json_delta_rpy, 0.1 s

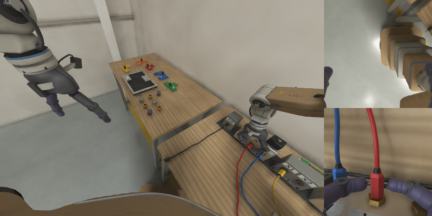R 400 -400 899, -25 -18 -95, 75 58 -31, 25, tips 0 -22 129, 0 20 130. L 257 274 1207, 0 0 -100, 0 -100 0, 126, tips 0 75 146, 0 -74 147. Base. Camera 96 13 1453, 67 11 -73, 15 -99 0

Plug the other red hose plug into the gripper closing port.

{"right": {"grip": 0.21, "index": {"index_x": 0.0, "index_y": -1.0, "index_z": 0.1}}, "left": {"position": {"x": 0.4, "y": -0.1, "z": -0.1}}}
